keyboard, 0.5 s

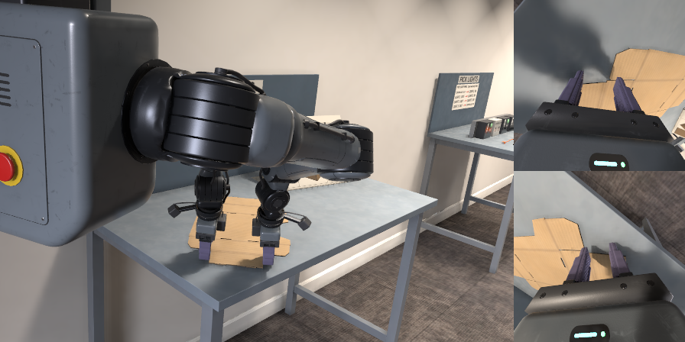R 80 574 1147, 5 94 33, 0 33 -94, 36. L -87 572 1161, -3 94 35, 3 -35 94, 56. Base. Camera 1449, 2 29 96, 100 -9 0

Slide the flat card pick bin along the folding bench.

R> a35 f2 s110 k4 e8 j1 x1 L> a32 f2 s92 k3 e8
